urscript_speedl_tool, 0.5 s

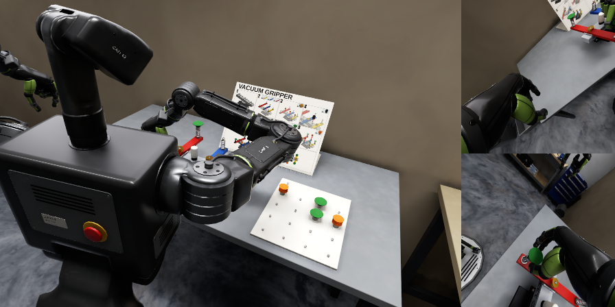R -209 492 786, 0 100 0, -95 0 33, 36, tips 15 20 124, 24 71 125, 6 72 125, -10 41 61, -22 40 55. L -568 395 861, 0 100 0, -56 0 -83, 20, tips 15 -22 124, 15 -71 125, 7 -44 74, -10 -40 66, -21 -39 60. Base. Camera 660, 3 53 85, 100 -6 0

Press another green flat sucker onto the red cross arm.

speedl(in_tool([-0.001, 0.000, 0.010, 0.00, 0.00, 0.00]), a=5) # right
rq_move(202) # right
set_thumb([0.001, 0.018, -0.003]) # right
set_index([0.000, -0.009, 0.000]) # right
set_middle([0.000, -0.008, -0.002]) # right
set_ring([0.000, 0.002, -0.005]) # right
set_little([0.000, 0.000, 0.000]) # right
speedl(in_tool([0.000, 0.000, 0.000, 0.00, 0.00, 0.00]), a=5) # left
rq_move(201) # left
set_thumb([0.000, 0.000, 0.000]) # left
set_index([0.000, 0.000, 0.000]) # left
set_middle([0.000, 0.000, 0.000]) # left
set_ring([0.000, 0.000, 0.000]) # left
set_little([0.000, 0.000, 0.000]) # left
set_base([0.000, 0.000, 0.000])
